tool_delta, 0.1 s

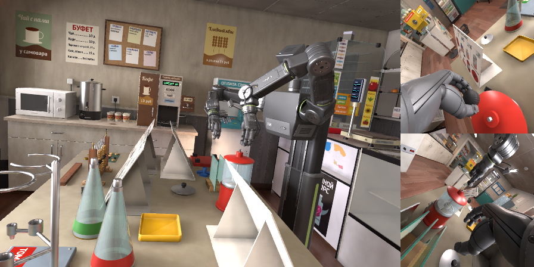R 104 237 1338, -1 96 -27, 15 -26 -95, 44, tips 13 10 104, 20 67 105, 5 67 105, -8 34 56, -18 33 50. L 206 198 1081, -4 98 20, -19 -21 96, 27, tips 13 -18 105, 20 -58 105, 5 -58 105, -9 -36 47, -18 -35 42. Base. Camera 508, 2 17 99, 99 -11 0

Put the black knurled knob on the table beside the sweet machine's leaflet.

R500501500500500500499t500500500m500500500r500500500l500500500 L500434516502497517485t501483496i498510498m500505498r500501500l500500500 B500500500
